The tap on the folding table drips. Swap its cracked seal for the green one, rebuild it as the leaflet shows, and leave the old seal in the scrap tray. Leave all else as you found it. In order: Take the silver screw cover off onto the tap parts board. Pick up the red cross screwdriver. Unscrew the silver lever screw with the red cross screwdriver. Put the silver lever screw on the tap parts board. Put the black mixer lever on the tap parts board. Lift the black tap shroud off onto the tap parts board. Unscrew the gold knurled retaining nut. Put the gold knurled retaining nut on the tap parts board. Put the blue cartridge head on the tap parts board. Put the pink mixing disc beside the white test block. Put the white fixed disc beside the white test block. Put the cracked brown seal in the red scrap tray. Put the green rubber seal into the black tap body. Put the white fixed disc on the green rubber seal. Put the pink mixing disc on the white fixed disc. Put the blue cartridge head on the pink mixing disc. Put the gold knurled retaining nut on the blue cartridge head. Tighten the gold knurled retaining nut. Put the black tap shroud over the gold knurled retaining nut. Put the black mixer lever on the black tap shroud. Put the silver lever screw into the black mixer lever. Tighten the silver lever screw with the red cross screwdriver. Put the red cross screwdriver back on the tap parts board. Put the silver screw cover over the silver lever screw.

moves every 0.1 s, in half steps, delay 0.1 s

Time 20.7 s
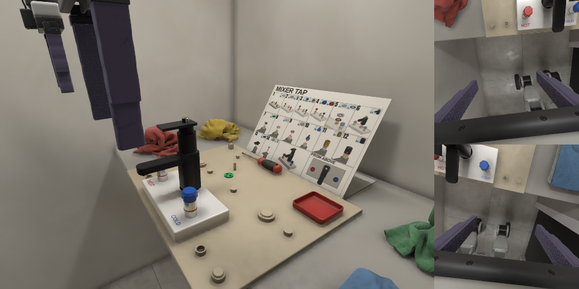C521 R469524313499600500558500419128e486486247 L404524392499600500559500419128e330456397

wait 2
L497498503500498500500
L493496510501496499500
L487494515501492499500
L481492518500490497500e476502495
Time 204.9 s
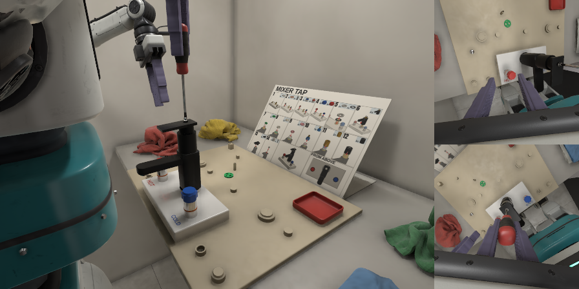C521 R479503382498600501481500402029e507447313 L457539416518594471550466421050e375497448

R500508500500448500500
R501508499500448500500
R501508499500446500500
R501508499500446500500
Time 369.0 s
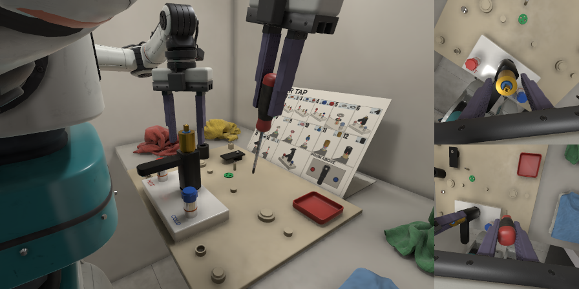C521 R521526346488598518552521417029e537474261 L479556381500600500596500472062e439508442

L500500500500560500500
L500500500500560500500
L500500500500560500500
L500500500501560501500
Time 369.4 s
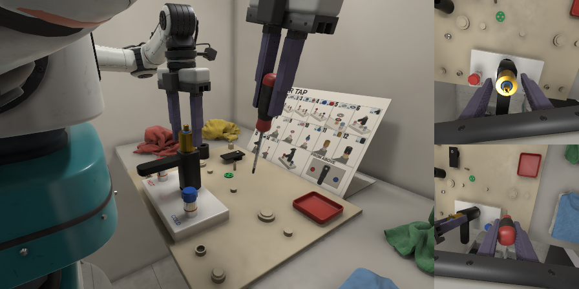C521 R521526346488598518552521417029e537474261 L479556382500600500573500432062e439508442

L500500500503560500500
L500500500500560500500
L500500500500562500500
L500500500500560500500
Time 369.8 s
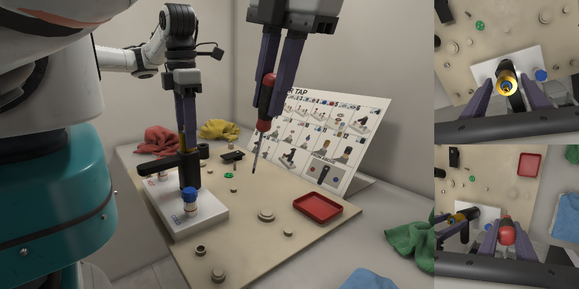C521 R521526346488598518552521417029e537474261 L478556382499600500535501406062e439509442

L500500500500560500500
L500500500500560500500
L499500501501560499500
L499500501501560499500
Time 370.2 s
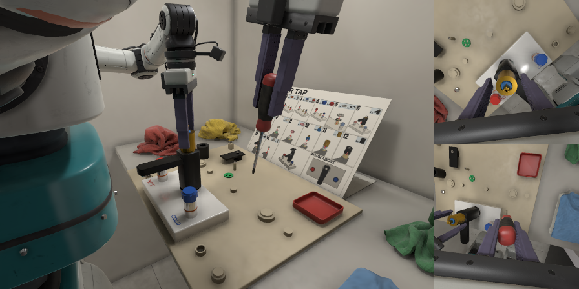C521 R521526346488598518552521417029e537474261 L479556383500600501489500401062e439509442

L500500500500560500500
L501500501501560501500
L501500501501560501500
L501500499500560500500
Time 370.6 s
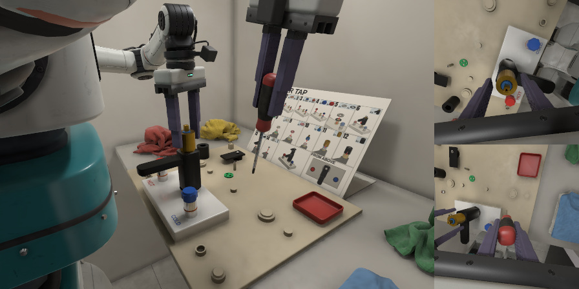C521 R521526346488598518552521417029e537474261 L479556383500600501445501416062e439510442

L501500499500560500500
L500500500500560500500
L500500500500560500500
L499500499500560500500
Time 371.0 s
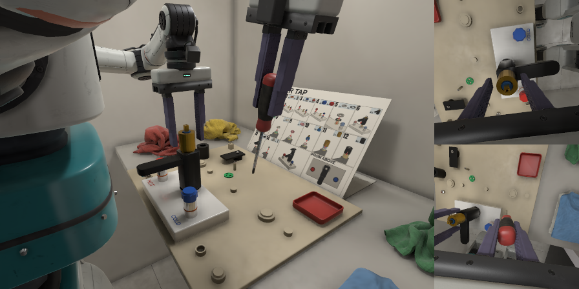C521 R521526346488598518552521417029e537474261 L479556384500600501414501450062e439510442

L499500499500560500500
L500500500500560500500
L499500501501556499500
L499500501501534499500
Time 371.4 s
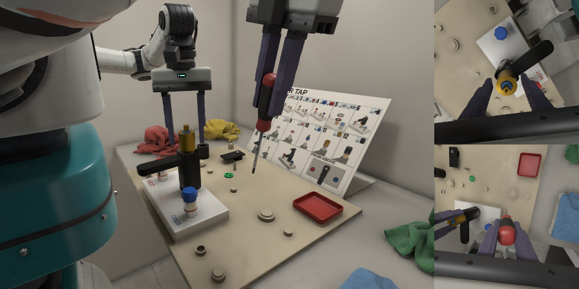C521 R521526346488598518552521417029e537474261 L480556384501600501400501494062e439510442

L500500500
hold
hold
hold
hold
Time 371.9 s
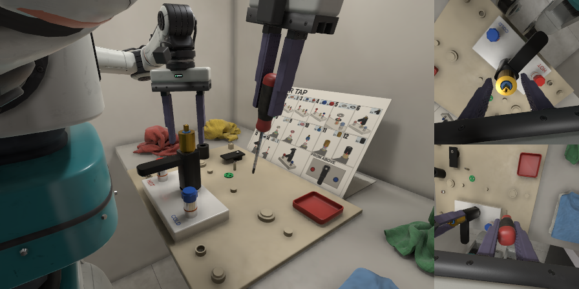C521 R521526346488598518552521417029e537474261 L480556384502600501400501509062e439510442

hold
L500500500500500500496
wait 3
L500500500500500500496
hold
L500500500500500500496
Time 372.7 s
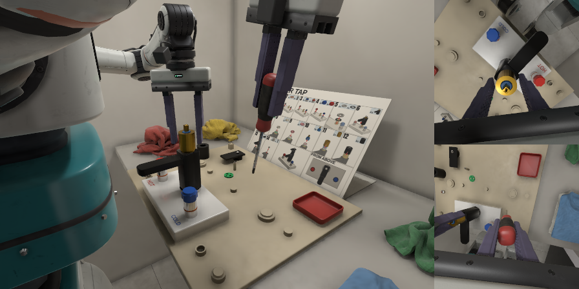C521 R521526346488598518552521417029e537474261 L480556384502600501400501509054e439510442

hold
L500500500500500500496
hold
L500500500500500500496
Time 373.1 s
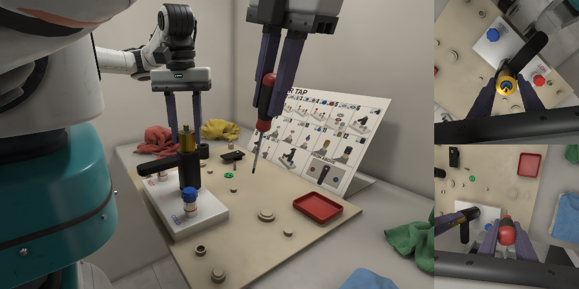C521 R521526346488598518552521417029e537474261 L480556384502600501400501509046e439510442

hold
L500500500500500500496
hold
L500500500500500500496
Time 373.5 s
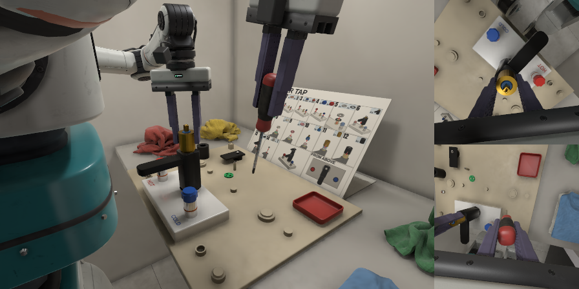C521 R521526346488598518552521417029e537474261 L480556384501600501400501509041e439510442

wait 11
L500500500500500500500
hold
hold
hold
hold
hold
L500500500500482500500
L499500499500450500500
L499500499499430499500
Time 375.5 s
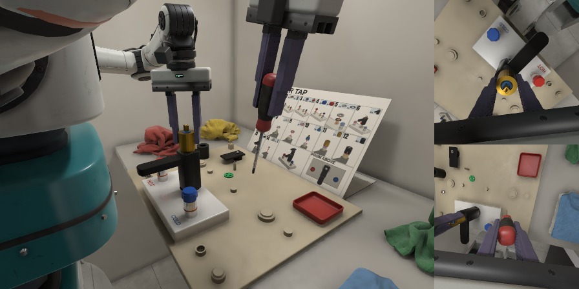C521 R521526346488598518552521417029e537474261 L480556384501600501400501503041e439510442

L500500500497424500500
L500500500499422499500
L500500500500422500500
L500500500500422500500
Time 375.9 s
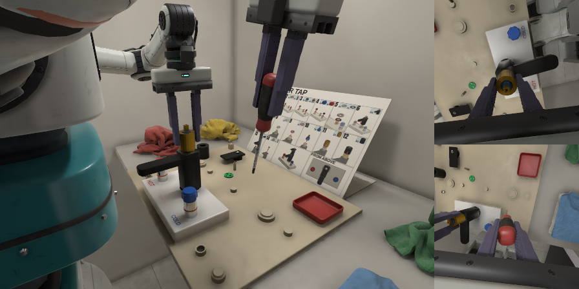C521 R521526346488598518552521417029e537474261 L479556384500600501414501449041e439510442

L499500499500422500500
L500500500500422500500
L500500500500422500500
L500500500500422500500
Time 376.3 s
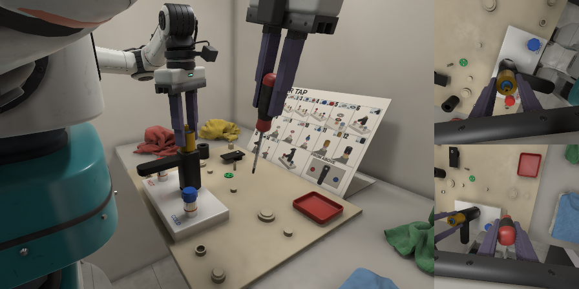C521 R521526346488598518552521417029e537474261 L478556383500600501458501409041e439510442

L500500500500422500500
L500500500499422499500
L500500500499422499500
L500500500500422500500
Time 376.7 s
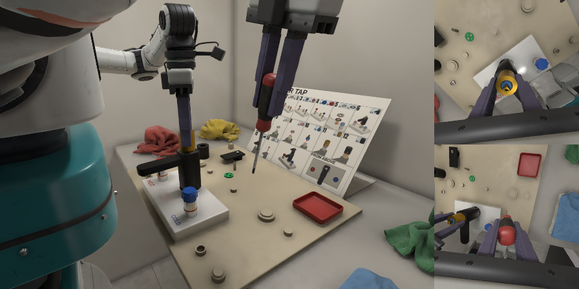C521 R521526346488598518552521417029e537474261 L478556382500600500516500401041e439510442

L501500499500424500500
L500500500500424500500
L500500500499422499500
L500500500499422499500
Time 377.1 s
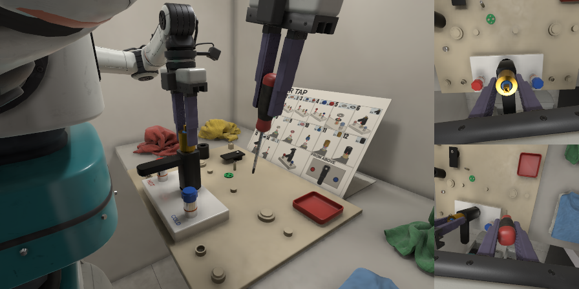C521 R521526346488598518552521417029e537474261 L479556382500600500568500427041e440510442

L500500500500422500500
L501500499499422499500
L500500500499440499500
L500500500499472499500
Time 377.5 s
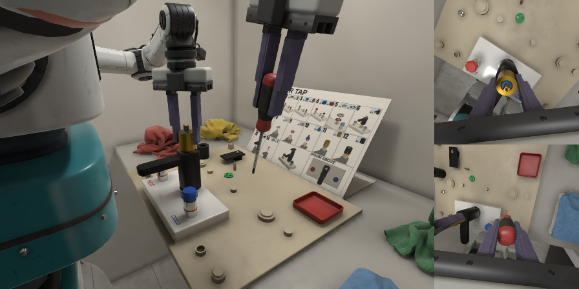C521 R521526346488598518552521417029e537474261 L479556381500600500598500479041e440510442

hold
hold
L500500500500500500500
hold
L500498500e497490503
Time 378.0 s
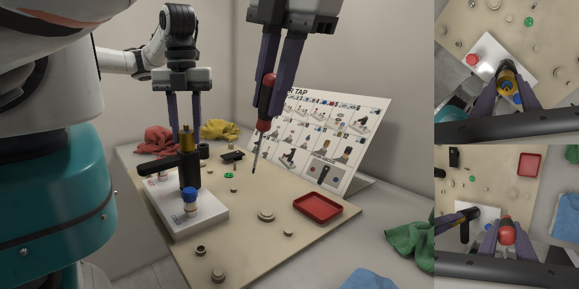C521 R521526346488598518552521417029e537474261 L479556381500600499600500491041e440510442

Le497484503
L500500500e501504499
hold
hold
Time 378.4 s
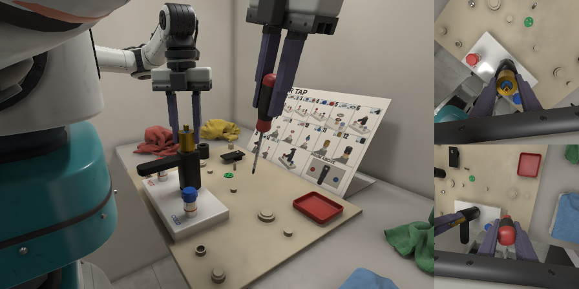C521 R521527346488598518552521417029e537474261 L479556381500600499600500491041e439509442

hold
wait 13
L500500500500500500521
hold
hold
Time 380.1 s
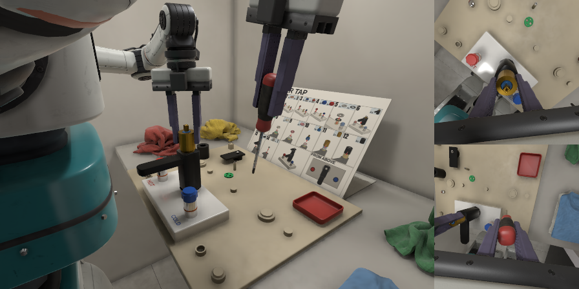C521 R521526346488598518552521417029e537474261 L479556381500600499600500491041e439510442

hold
hold
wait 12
L500500500500514500500
L500500500500538500500
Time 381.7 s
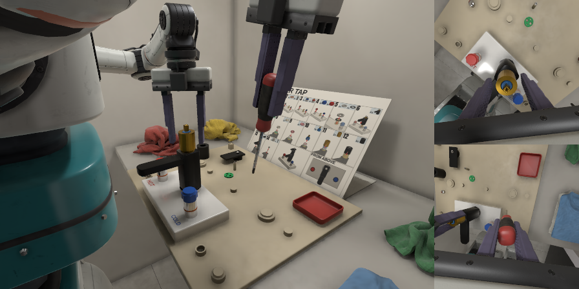C521 R521526346488598518552521417029e537474261 L479556381500600499600500491062e439510442

L500500500500556500500
L500500500500560500500
L500500500500560500500
L500500500500560500500
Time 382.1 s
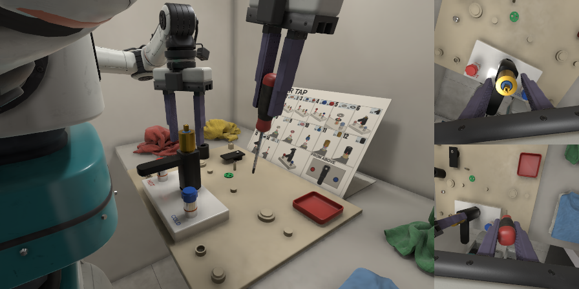C521 R521526346488598518552521417029e537474261 L479556381500600499590500456062e439510442

L500500500500560500500
L500500500501560501500
L500500500503560500500
L500500500501560499500
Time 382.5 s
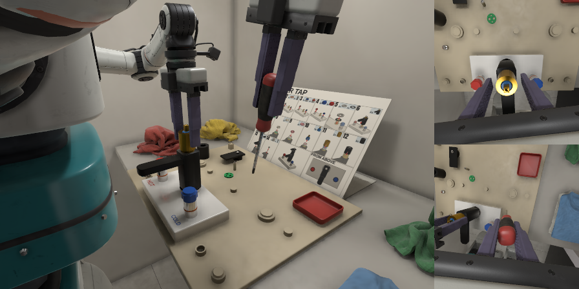C521 R521526346488598518552521417029e537474261 L479556382499600500560500420062e440511441

L499500501500560500500
L499500501500560500500
L500500500500560500500
L500500500500560500500
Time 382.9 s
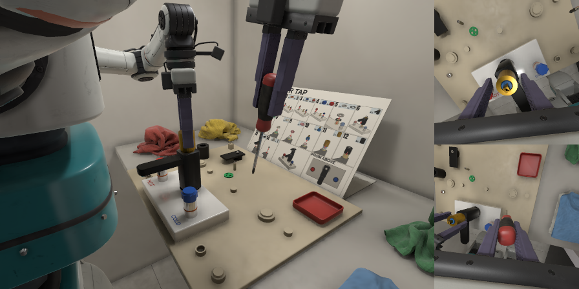C521 R521526346488598518552521417029e537474261 L478556383500600501518501402062e439511442

L501500501501560501500
L500500500501560501500
L501500499500560500500
L500500500500560500500
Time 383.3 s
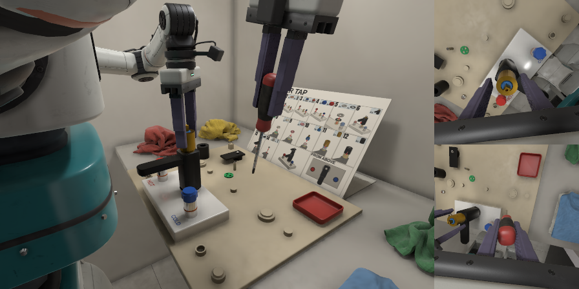C521 R521526346488598518552521417029e537474261 L479556383500600501472501404062e440511441

L500500500500560500500
L499500499500560500500
L499500499500560500500
L500500500501560499500
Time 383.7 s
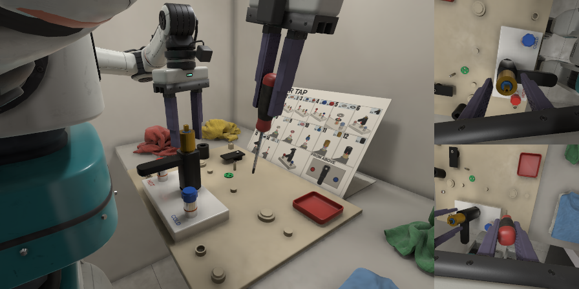C521 R521526346488598518552521417029e537474261 L479556383500600501432501427062e440511441

L501500501501560499500
L500500500500560500500
L500500500500560500500
L500500500500560500500
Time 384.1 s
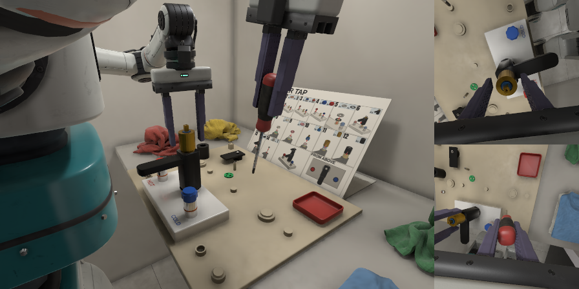C521 R521526346488598518552521417029e537474261 L479556384501600501406501465062e439511441

L500500500500560500500
L500500500500546500500
L500500500500522500500
hold
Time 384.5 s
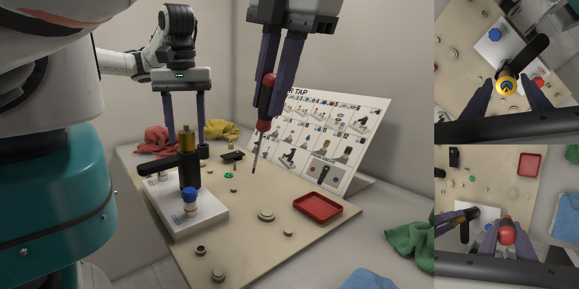C521 R521526346488598518552521417029e537474261 L480556384501600501400501507062e439512441

hold
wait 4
L500500500500500500496
hold
hold
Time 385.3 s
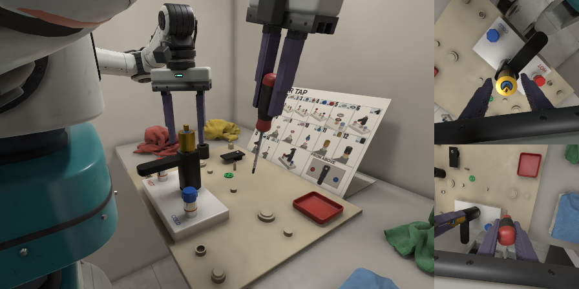C521 R521526346488598518552521417029e537474261 L480556384501600501400501509062e439512441

L500500500500500500496
hold
L500500500500500500496
hold
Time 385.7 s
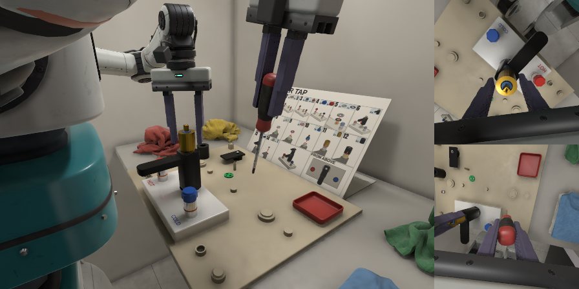C521 R521526346488598518552521417029e537474261 L480556384501600501400501509054e439512441

L500500500500500500496
hold
L500500500500500500496
hold
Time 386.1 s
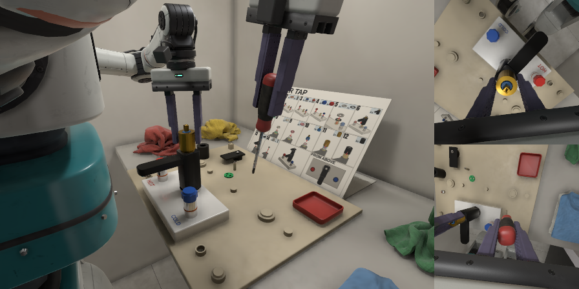C521 R521526346488598518552521417029e537474261 L480556384501600501400501509046e439512441

L500500500500500500496
hold
L500500500500500500496
hold
hold
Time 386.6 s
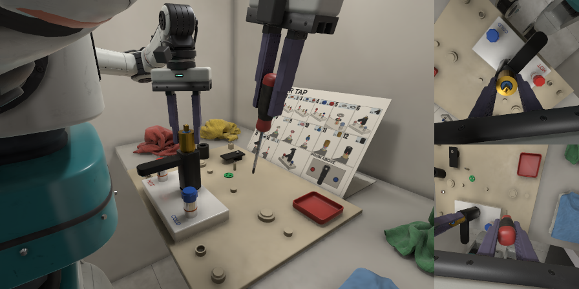C521 R521526346488598518552521417029e537474261 L480556384501600501400501509041e439512441

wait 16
L500500500500482500500
L500500500500452500500
L500500500500432500500
L500500500500426500500
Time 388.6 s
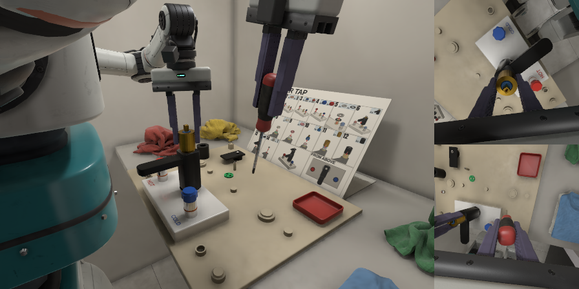C521 R521526346488598518552521417029e537474261 L480556384501600501401501485041e439512441

L500500500500426500500
L500500500500426500500
L500500500500426500500
L500500500500426500500
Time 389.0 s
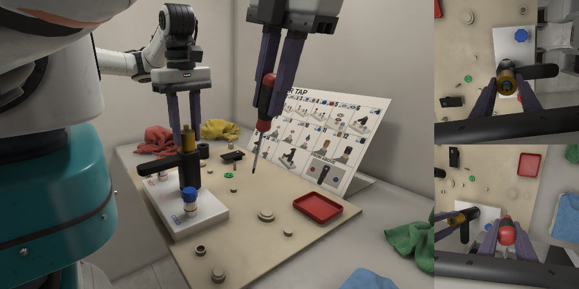C521 R521526346488598518552521417029e537474261 L479556383500600501425501434041e440512441

L500500500500426500500
L500500500500426500500
L500500500500426500500
L500500500500426500500
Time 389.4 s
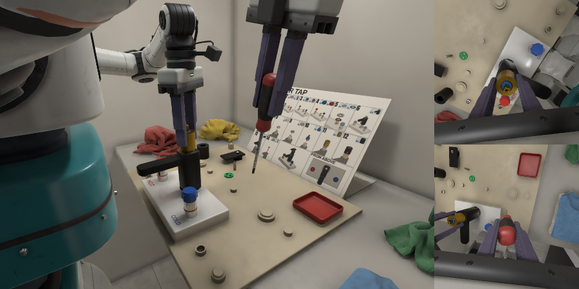C521 R521526346488598518552521417029e537474261 L479556383500600501472501404041e440512441

L500500500500426500500
L500500500499426499500
L500500500499424499500
L500500500500424500500
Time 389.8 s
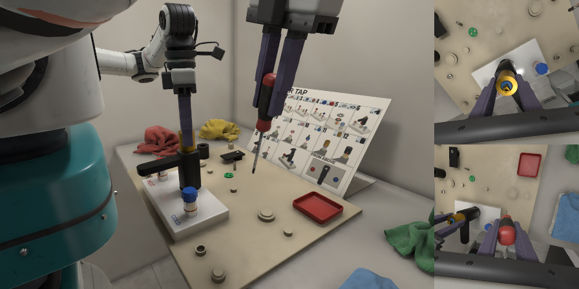C521 R521526346488598518552521417029e537474261 L478556382500600500528500404041e440512441

L500500500500426500500
L500500500500426500500
L500500500500426500500
L500498500500426500500
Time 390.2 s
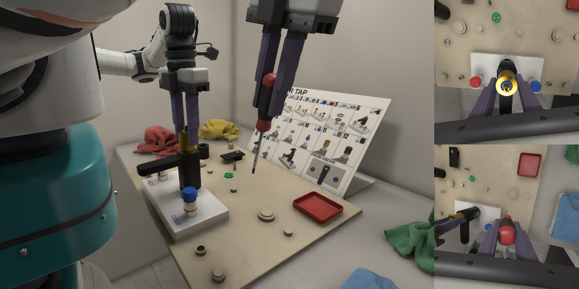C521 R521526346488598518552521417029e537474261 L479556382499600500576500435041e440512441

L500498500499426499500
L500500500499444499500
L500500500500474500500
hold
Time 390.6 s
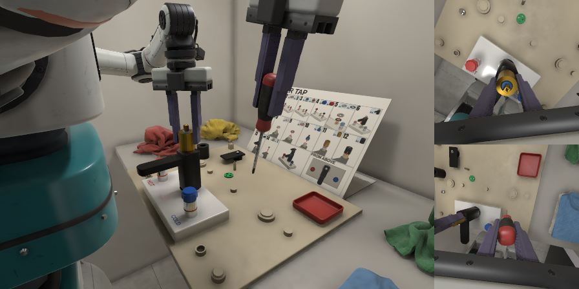C521 R521526346488598518552521417029e537474261 L479556382500600499597500476041e440512441

hold
L500500500500500500500
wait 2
L500498500e498488504
Le497482506
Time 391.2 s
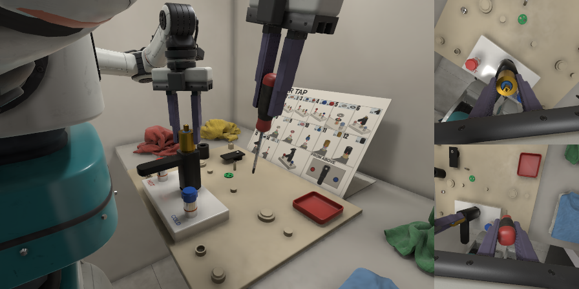C521 R521526346488598518552521417029e537474261 L479556381500600500597500477041e440512441

L500496500
Le499488501
hold
L500496500e499486501
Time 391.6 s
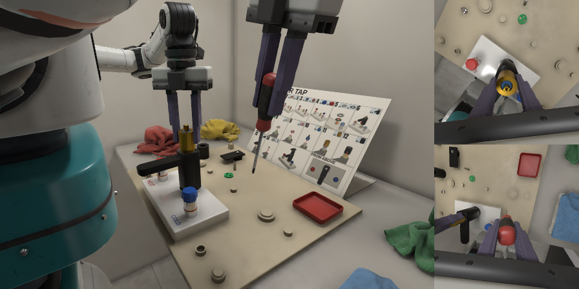C521 R521526346488598518552521417029e537474261 L479556381500600500597500477041e440509442

Le499484501
L500496500
Le499488501
hold
